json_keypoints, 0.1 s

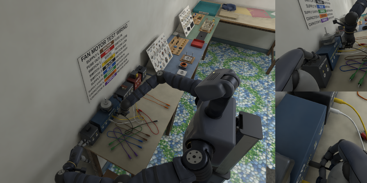R 641 -148 37, 46 33 -82, -11 -90 -43, 0, tips 15 39 104, 19 53 108, 6 45 62, -10 43 56, -22 42 51. L 635 244 155, -16 -58 -80, -44 76 -47, 96, tips 15 12 123, 21 -106 124, 4 -106 125, -13 -107 122, -28 -104 102. Camera 187 613 1166, 25 -66 -70, -93 -37 1
{"right": {"points": [585.4, -187.7, 135.8, 641.6, -138.8, 41.2, 639.4, -156.7, 32.7], "thumb": [15.4, 39.2, 104.1], "index": [18.9, 53.1, 107.6], "middle": [6.4, 45.1, 62.4], "ring": [-9.9, 42.8, 55.9], "little": [-21.8, 42.0, 50.7]}, "left": {"points": [653.1, 313.7, 250.7, 608.9, 288.5, 127.5, 660.2, 199.8, 181.9], "thumb": [15.0, 12.0, 123.1], "index": [21.1, -105.7, 124.2], "middle": [4.0, -106.2, 125.3], "ring": [-12.5, -106.9, 121.5], "little": [-28.1, -104.4, 102.2]}}

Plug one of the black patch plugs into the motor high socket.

{"right": {"points": [597.1, -190.3, 139.3, 653.6, -141.2, 45.0, 651.5, -159.3, 36.5], "thumb": [20.7, 57.8, 93.1], "index": [24.0, 33.7, 92.9], "middle": [6.3, 44.3, 63.1], "ring": [-10.1, 42.4, 55.8], "little": [-21.5, 42.0, 50.6]}, "left": {"points": [656.4, 313.5, 248.5, 611.7, 288.3, 125.4, 663.2, 199.6, 179.6]}}
